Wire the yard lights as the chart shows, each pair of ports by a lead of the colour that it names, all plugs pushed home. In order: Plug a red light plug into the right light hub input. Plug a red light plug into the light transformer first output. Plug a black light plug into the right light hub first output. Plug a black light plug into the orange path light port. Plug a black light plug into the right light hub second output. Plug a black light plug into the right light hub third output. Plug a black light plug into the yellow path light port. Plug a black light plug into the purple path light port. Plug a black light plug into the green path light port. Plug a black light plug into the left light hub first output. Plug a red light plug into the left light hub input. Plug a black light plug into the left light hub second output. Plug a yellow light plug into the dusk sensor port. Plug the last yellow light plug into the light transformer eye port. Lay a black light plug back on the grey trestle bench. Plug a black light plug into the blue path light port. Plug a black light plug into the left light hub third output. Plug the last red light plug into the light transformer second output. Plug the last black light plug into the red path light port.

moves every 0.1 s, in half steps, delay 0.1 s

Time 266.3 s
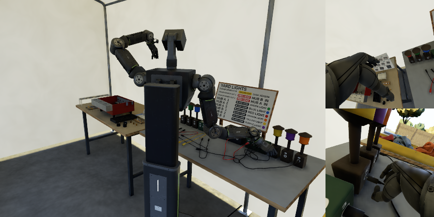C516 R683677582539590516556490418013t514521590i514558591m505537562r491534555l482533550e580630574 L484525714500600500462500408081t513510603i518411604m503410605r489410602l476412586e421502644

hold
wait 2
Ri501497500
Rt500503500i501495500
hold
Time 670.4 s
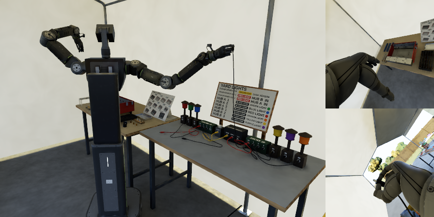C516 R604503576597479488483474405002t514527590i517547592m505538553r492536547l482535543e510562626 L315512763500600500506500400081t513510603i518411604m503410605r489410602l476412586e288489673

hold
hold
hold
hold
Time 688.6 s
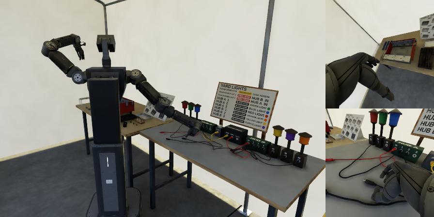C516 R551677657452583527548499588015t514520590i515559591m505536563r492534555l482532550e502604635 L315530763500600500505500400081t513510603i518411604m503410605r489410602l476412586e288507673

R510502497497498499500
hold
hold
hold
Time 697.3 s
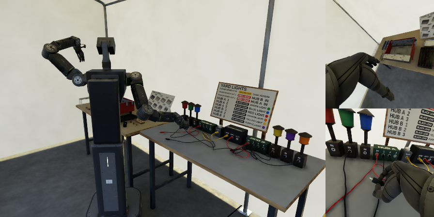C516 R545670683492586551597495525003t515527590i516548592m505537556r492535549l482534545e469613613 L315534763500600500506500400081t513510603i518411604m503410605r489410602l476412586e288512673

R505502528499532496500
R505502528499532496500
R505500528499532498500t500505498i501495497m500501499r500500499l500501499
R507502527499534498500m500501498r500501498e464552572
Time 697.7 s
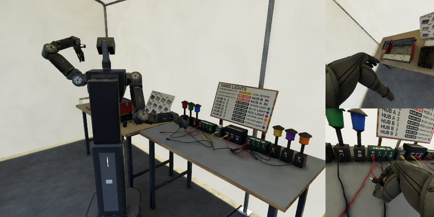C516 R546669688503586551600493506003t515527590i515548592m505537556r492535549l482534545e460624622 L315534763500600500506500400081t513510603i518411604m503410605r489410602l476412586e288512673

R507502527499534498500t501506498i501494497l500501499e474542565
R508502527499532496500t501507497m500500498l500501499e483534560
R509500529499532496500i501494497e489528558
R512498530497532497500r500500499l500500499e495524558
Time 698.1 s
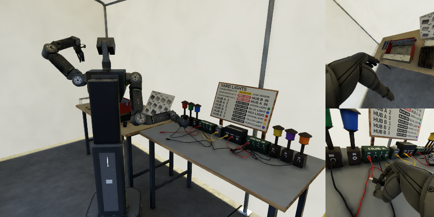C516 R548670693516586549598491484003t514527590i515548591m505537553r492536548l482535544e455633636 L315535763500600500506500400081t513510603i518411604m503410605r489410602l476412586e288512673

R514498531497532499500t501505498e501522556
R514498531497532499500t501506498e505520557
R514500531499532496500e502522565
R515500529499532496500t501504499i501496498e496520575
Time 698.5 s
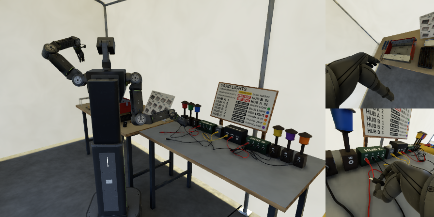C516 R550670698524586545594490467003t514527590i515548591m505537553r492536547l482535543e455636643 L315535763500600500506500400081t513510603i518411604m503410605r489410602l476412586e288512673

R516502531497532497500t501503499
R516504531497532499500t501504498m500500501r500500501
R513506529497532499500t501505498i501495498
R515508527497532499500t501506497i501494497m500501500r500501500
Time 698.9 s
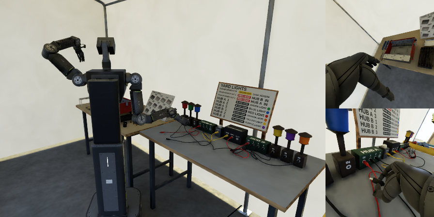C516 R553670704534586538586488450003t515527590i516548591m505537553r492536547l482535543e454639657 L315535764500600500506500400081t513510603i518411604m503410605r489410602l476412586e288512673

R517512528497532499500t501507497r500500499
R522514529497532499500t501505498
R525516532497530499500t501506498
R531520538496528499500
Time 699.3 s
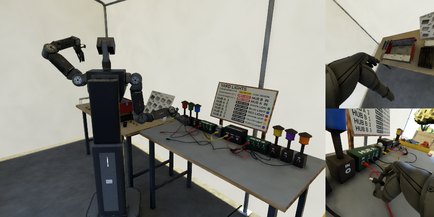C516 R556672708541586530575487435003t515527590i516548592m505538553r492536547l482535543e456640671 L315535764500600500506500400081t513510603i518411604m503410605r489410602l476412586e288512673

R539520544497526499500
R542518541498518501500
R541514535500510500500
R533508525
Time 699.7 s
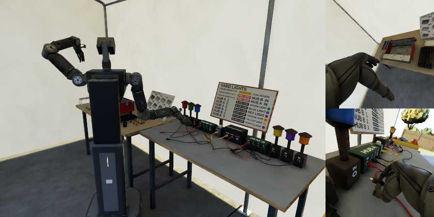C516 R562676716546586521563485424003t515527590i516548592m505538553r492536547l482535543e463637684 L315535764500600500506500400081t513510603i518411604m503410605r489410602l476412586e288512673

R525504519
R514500510
Rt501504499i500496498
Rt501502499i500497498m500499501r500500501l500500501
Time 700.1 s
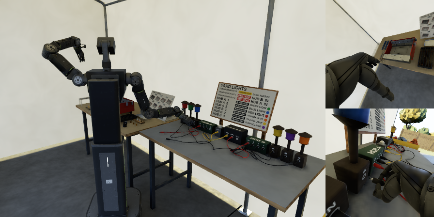C516 R568677720546586521562485423003t515527590i516548592m505538553r492536547l482535543e469635689 L315535763500600500506500400081t513510603i518411604m503410605r489410602l476412586e288512673

Rm500499502r500500502
Rr500499502l501499502
Rm500500502
hold
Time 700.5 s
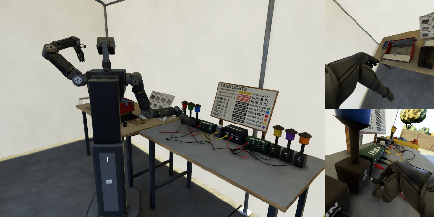C516 R568677720546586521562486423004t515526590i515548591m505537555r492535549l482534544e469635689 L315535764500600500506500400081t513510603i518411604m503410605r489410602l476412586e288512673

hold
hold
hold
hold
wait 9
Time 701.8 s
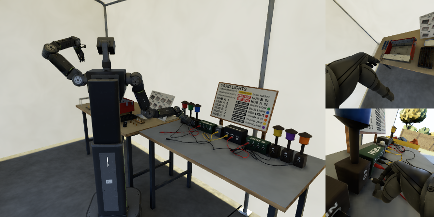C516 R568677720546586521562486423004t515526590i515548591m506537556r492535549l482534545e469635689 L315535764500600500506500400081t513510603i518411604m503410605r489410602l476412586e288512673

hold
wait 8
Rt500504499
hold
hold
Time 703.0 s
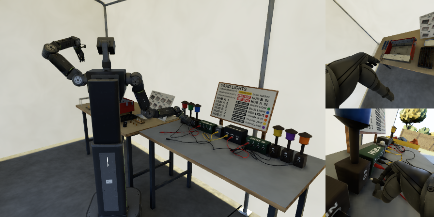C516 R568677720546586521562486423004t515526590i515548591m506537556r492535549l482534545e469635689 L315535764500600500506500400081t513510603i518411604m503410605r489410602l476412586e288512673

hold
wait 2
R502500499500504500500
R505502503500510500500
R506504505500512500500
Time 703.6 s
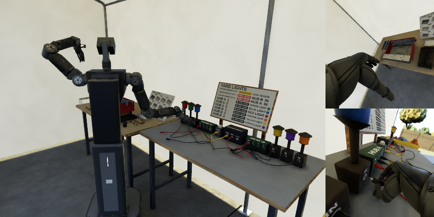C516 R568677720546586521562486423004t515526590i515548591m506537556r492535549l482534545e469635689 L315535764500600500506500400081t513510603i518411604m503410605r489410602l476412586e288512673

R506504505500512500500
R505502503500508500500
hold
hold
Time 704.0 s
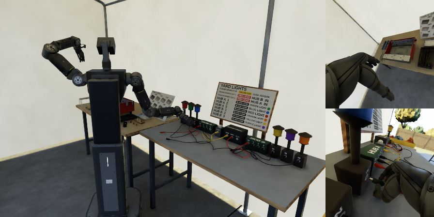C516 R569678721547586517557485419004t514526590i515548591m506537556r492535549l482534545e471633692 L315535764500600500506500400081t513510603i518411604m503410605r489410602l476412586e288512673

hold
R499500498
hold
hold
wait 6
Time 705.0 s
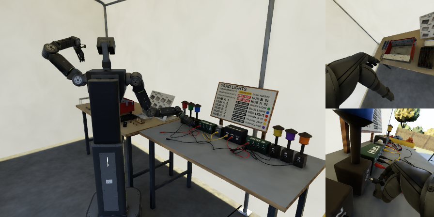C516 R569678721547586517556485419004t514526590i515548591m506537556r492535549l482534545e471633692 L315535764500600500506500400081t513510603i518411604m503410605r489410602l476412586e288512673

hold
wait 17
Rt501504498i500497499
hold
hold
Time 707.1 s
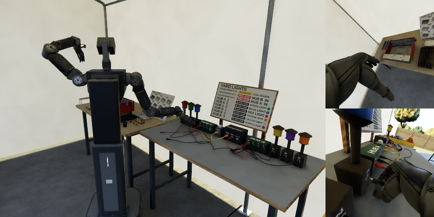C516 R569678721547586517556485419004t515527590i515548592m506537556r492535549l482534545e471633692 L315535764500600500506500400081t513510603i518411604m503410605r489410602l476412586e288512673

hold
hold
hold
hold
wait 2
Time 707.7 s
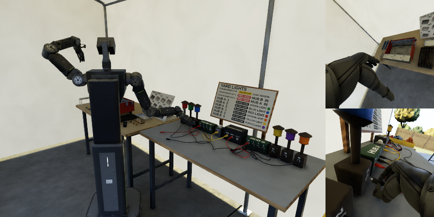C516 R569678721547586517556485419003t515527590i515548592m506537556r492535549l482534545e471633692 L315535764500600500506500400081t513510603i518411604m503410605r489410602l476412586e288512673

hold
hold
hold
hold
hold
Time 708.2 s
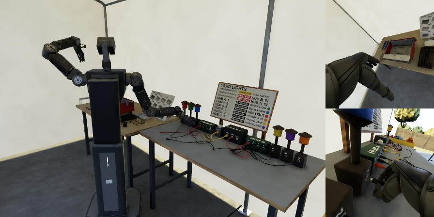C516 R569678721547586517556485419003t515527590i515548592m506537556r492535549l482534545e471633692 L315535764500600500506500400081t513510603i518411604m503410605r489410602l476412586e288512673

R502498499
R503498501499500503500
R505498503
R507496502
R506496500498500501500
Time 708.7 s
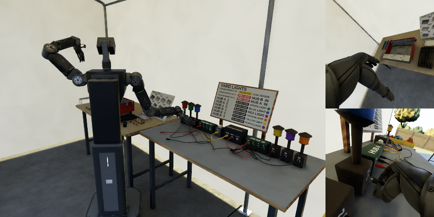C516 R569678721546587517556486419003t515527590i515548592m506537556r492535549l482534545e472632693 L315535764500600500506500400081t513510603i518411604m503410605r489410602l476412586e288512673

R504498501
R504498501
R505498503
R505498503
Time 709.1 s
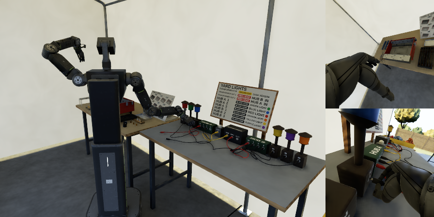C516 R570678722546587516556485419003t515527590i515548592m506537556r492535549l482534545e473632694 L315535764500600500506500400081t513510603i518411604m503410605r489410602l476412586e288512673

R504498505
R504498505i501496498
R504496505i501495497m500500499
R504496505t501504499i501494497m500500498r500501499l500501499
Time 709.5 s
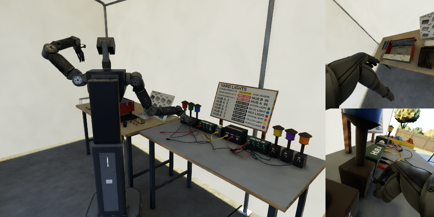C516 R571678722546587516556485419003t514527590i515548592m506537556r492535549l482534545e474631694 L315535763500600500505500400081t513510603i518411604m503410605r489410602l476412586e288512673

R506498506t501505499i501493497
R506500506t501506498i501493496m500500498r500501498
R508500506t502507498i502492496l500500499
R499500498
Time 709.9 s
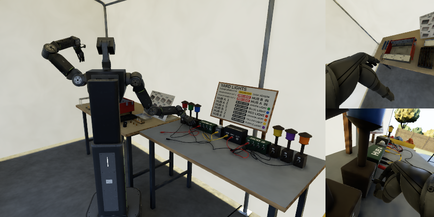C516 R571677723546587516556485419003t514527590i515548592m506537554r492536548l482535544e475631695 L315535763500600500505500400081t513510603i518411604m503410605r489410602l476412586e288512673

R499500498
hold
hold
hold
